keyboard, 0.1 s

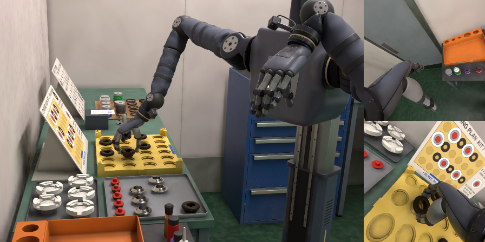R -189 638 1751, 0 100 0, -98 0 -17, 52, tips 15 13 124, 24 80 126, 6 81 125, -10 42 56, -22 42 51. L 208 252 1000, 0 100 0, 76 0 65, 96, tips 15 12 123, 21 -106 124, 4 -106 125, -13 -107 122, -28 -104 102. Base. Camera 1524, 1 28 96, 100 -3 0

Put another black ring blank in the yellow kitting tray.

R> f3 x14
